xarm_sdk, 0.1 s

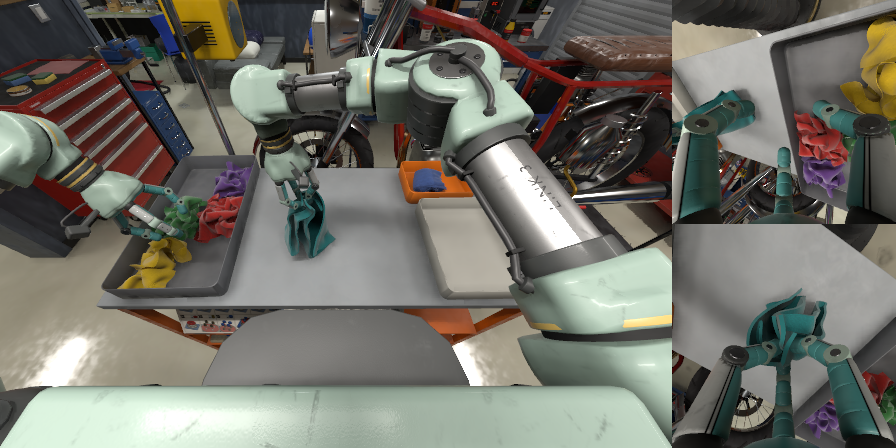R 486 87 1092, 0 -17 -98, -1 98 -17, 9, tips 0 -9 146, 12 8 145, -13 6 146. L 413 383 1079, 1 -43 -90, -35 84 -40, 75, tips 0 45 147, 39 -23 147, -39 -22 147. Base. Head 0 52. Camera 101 5 1488, 61 0 -79, 0 -100 0
right.set_servo_cartesian([485.9, 86.9, 1092.0, -170.0, -0.2, -179.5])
right.set_gripper_position(51)
right.move_thumb(0.0, -8.7, 145.7)
right.move_index(11.6, 7.8, 145.2)
right.move_middle(-12.6, 6.5, 146.2)
left.set_servo_cartesian([413.2, 382.7, 1079.4, -155.9, -8.4, -161.1])
left.set_gripper_position(446)
left.move_thumb(0.0, 45.2, 146.9)
left.move_index(39.1, -23.0, 147.0)
left.move_middle(-39.3, -22.5, 146.6)
base.move(0.0, 0.0, 0.0)
head.move(0.0, 51.9)

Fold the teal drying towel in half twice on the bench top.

right.set_servo_cartesian([486.5, 49.7, 1070.5, -174.5, -0.2, -179.5])
right.set_gripper_position(65)
right.move_thumb(0.0, 10.8, 133.5)
right.move_index(-12.8, -7.6, 127.5)
right.move_middle(13.7, -8.0, 126.9)
left.set_servo_cartesian([413.0, 382.2, 1079.4, -156.0, -8.4, -161.1])
left.set_gripper_position(445)
left.move_thumb(0.0, 44.9, 146.9)
left.move_index(39.2, -23.4, 146.7)
left.move_middle(-39.0, -22.2, 146.5)
head.move(-0.1, 52.0)
